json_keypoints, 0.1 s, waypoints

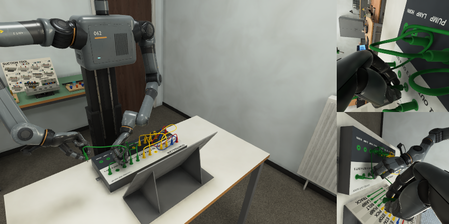R 400 -297 225, 61 41 -67, -56 83 -1, 5, tips 17 35 123, 24 57 125, 6 57 125, -14 43 56. L 384 -123 86, 64 -3 -76, 4 100 0, 4, tips 17 -35 124, 24 -58 125, 6 -54 125, -13 -42 57. Base. Camera 1104 -448 763, -68 57 -46, 63 77 2
{"right": {"points": [326.5, -346.7, 306.2, 407.1, -307.8, 225.3, 392.9, -287.0, 225.2], "thumb": [16.9, 35.3, 123.2], "index": [24.4, 57.0, 124.6], "middle": [5.6, 56.9, 125.0], "ring": [-13.6, 42.9, 56.4]}, "left": {"points": [306.9, -120.1, 177.9, 384.7, -111.4, 86.2, 383.7, -135.5, 86.1], "thumb": [16.7, -35.4, 123.7], "index": [24.5, -58.1, 124.9], "middle": [5.6, -54.1, 124.7], "ring": [-13.5, -42.1, 56.6]}, "base": [0.0, 0.0, 0.000]}

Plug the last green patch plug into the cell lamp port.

{"right": {"points": [326.6, -346.3, 307.0, 405.8, -305.3, 226.1, 394.6, -288.7, 225.9], "thumb": [17.8, 44.3, 120.4], "index": [24.4, 52.9, 123.6], "middle": [5.6, 52.4, 123.2], "ring": [-13.5, 43.0, 56.4]}, "left": {"points": [307.3, -120.2, 177.2, 385.0, -113.3, 85.5, 384.1, -133.3, 85.4], "thumb": [19.7, -62.4, 111.7], "index": [23.5, -44.0, 119.0], "middle": [5.6, -41.1, 117.7], "ring": [-13.4, -42.1, 56.3]}}
